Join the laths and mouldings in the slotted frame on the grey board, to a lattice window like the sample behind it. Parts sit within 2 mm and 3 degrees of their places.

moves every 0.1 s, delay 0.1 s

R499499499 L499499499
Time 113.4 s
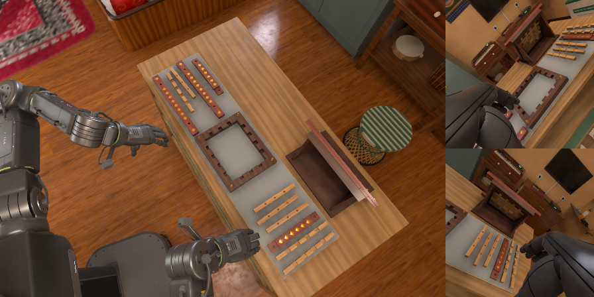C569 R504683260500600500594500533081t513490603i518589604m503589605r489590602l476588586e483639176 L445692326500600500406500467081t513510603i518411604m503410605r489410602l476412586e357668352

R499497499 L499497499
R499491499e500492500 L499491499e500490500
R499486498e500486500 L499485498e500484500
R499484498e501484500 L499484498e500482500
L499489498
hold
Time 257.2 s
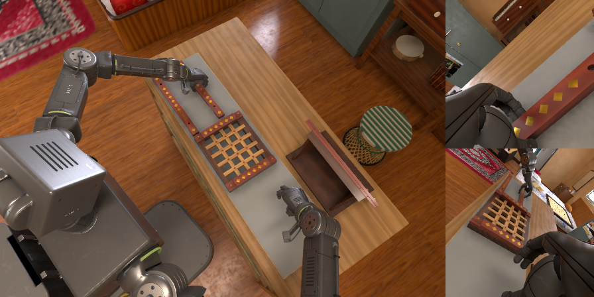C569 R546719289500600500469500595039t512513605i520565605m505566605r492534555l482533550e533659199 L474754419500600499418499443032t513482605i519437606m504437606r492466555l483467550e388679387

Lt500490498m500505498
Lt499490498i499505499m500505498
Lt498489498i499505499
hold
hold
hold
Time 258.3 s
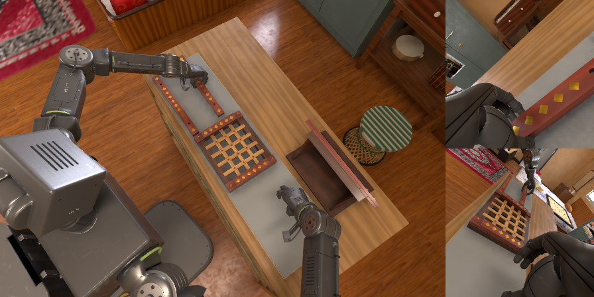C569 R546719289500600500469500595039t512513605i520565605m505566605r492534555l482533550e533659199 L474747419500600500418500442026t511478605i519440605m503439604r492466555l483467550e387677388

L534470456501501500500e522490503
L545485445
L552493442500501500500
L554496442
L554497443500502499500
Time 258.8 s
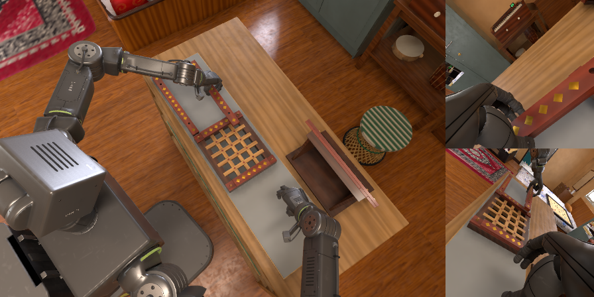C569 R546719289500600500469500595039t512513605i520565605m505566605r492534555l482533550e533660199 L491737400500600500418500443026t511478605i519440605m503439604r492466555l483467550e396674389

L554497444e558508488
L554498444e559506484
L553498443500501500500e561506479
L550499443e559507475
L546499446500501500500e554506473
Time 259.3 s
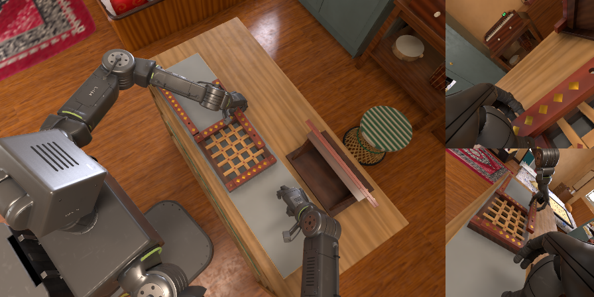C569 R546719289500600500469500595039t512513605i520565605m505566605r492534555l482533550e533659199 L514736377500600500417500445026t511478605i519440605m503439604r492466555l483467550e420677384

L540501452500501499500e547505473
L528507465
L516514479
L506513490
hold
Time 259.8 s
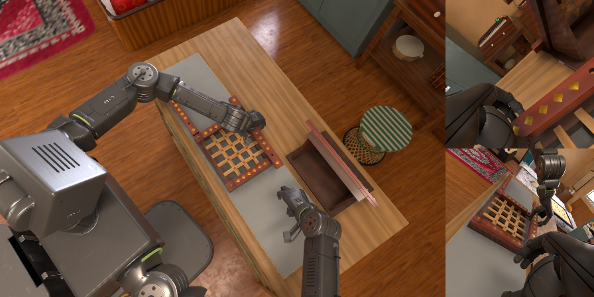C569 R546719289499600500469500595039t512513605i520565605m505566605r492534555l482533550e533660199 L528740361500600500416500445026t511478605i519440605m503439604r492466555l483467550e437680374

hold
hold
hold
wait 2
L498499501
hold
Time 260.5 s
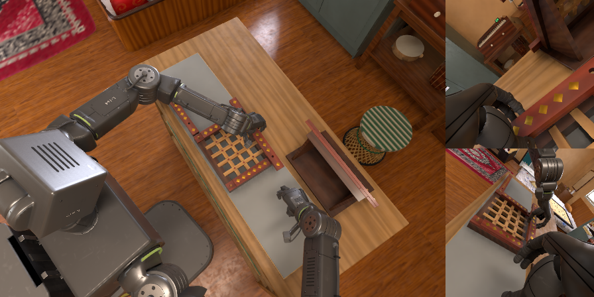C569 R546719289499600500469500595039t512513605i520565605m505566605r492534555l482533550e533660199 L529741360500600500416500446026t511478605i519440605m503439604r492466555l483467550e438681373

L498499501
hold
hold
L498507499498498500500
L499514497496497501500
L499516497496497501500
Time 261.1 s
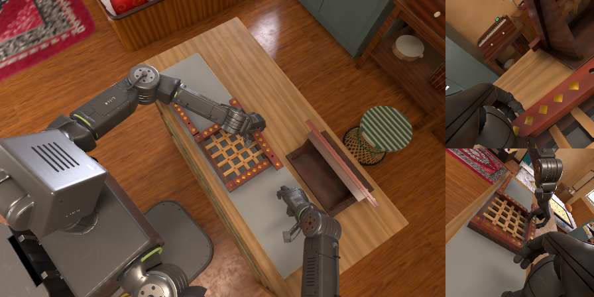C569 R546719289500600500469500595039t512513605i520565605m505566605r492534555l482533550e533660199 L528742361500600499417500445026t511478605i519440605m503439604r492466555l483467550e438681373

L499513498
L499509499
L498508499
L498505500
hold
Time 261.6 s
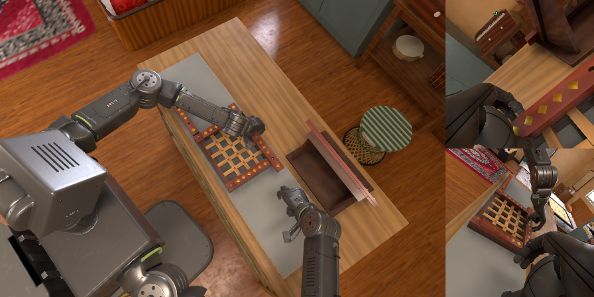C569 R546719289500600500469500595039t512513605i520565605m505566605r492534555l482533550e533660199 L528747360499600496418497443026t511478605i519440605m503439604r492466555l483467550e438685371

hold
hold
hold
L499498500499500499500
L499499500
L498500500
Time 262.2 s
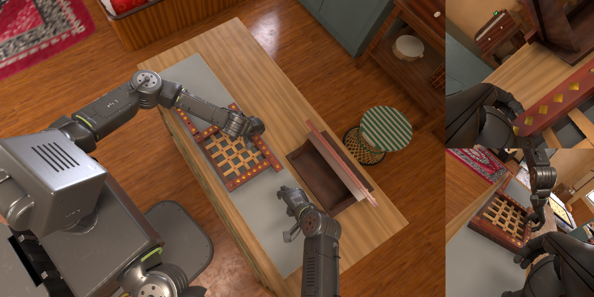C569 R546719289499600500469500595039t512513605i520565605m505566605r492534555l482533550e533660199 L528748360500600496418497443026t511478605i519440605m503439604r492466555l483467550e438685371

L498501500
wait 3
Lt500492498i500503499m500504499
Lt500497500i500501500m500501500
Lt500501500i500499500m500499500
L499498500t500501500i500499500m500499500
L499495500t500502500i500498500m500498500
L499491500t500502500i500497500m500498500
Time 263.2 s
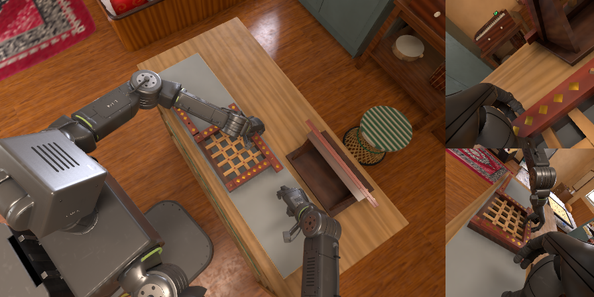C569 R546719289499600500469500595039t512513605i520565605m505566605r492534555l482533550e533660199 L528748360500600495418497443029t511480606i519439605m503438604r492466555l483467550e438685371

L496483501501500500500t500507499i500494500m500494500
L491476504503500500500t501508499m501494500e494484509
L475475512503500500500t502506499i501498500m502497501
L459479521503500500500t502502500i501501500m502500501
L443488529m502503501
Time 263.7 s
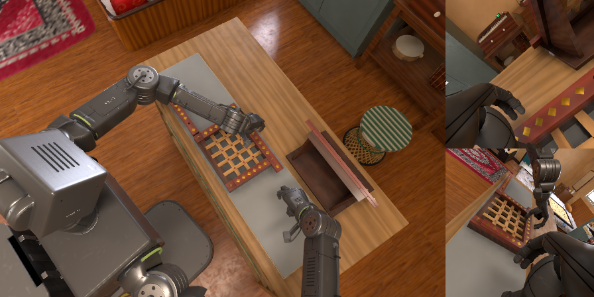C569 R546719289499600500469500595039t512513605i520565605m505566605r492534555l482533550e533659199 L526741361500600498418499443042t511487605i519433605m503432605r492466555l483467550e436681375

L435495533
L429500535t500499500e432493526
L427502535e429491521
L427502536e428490515
L428501536e426490509
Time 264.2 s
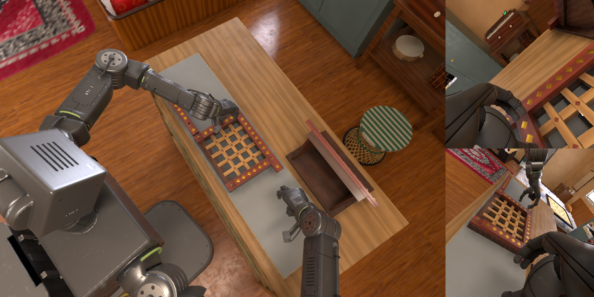C569 R546719289499600500469500595039t512513605i520565605m505566605r492534555l482533550e533659199 L500739374501600500418501443040t513487605i520434605m505435606r492466555l483467550e410678386

L428501536e426488503
L428502535e427488497
L428502535e427487491
L428503535500501501500e431486486
L433508532
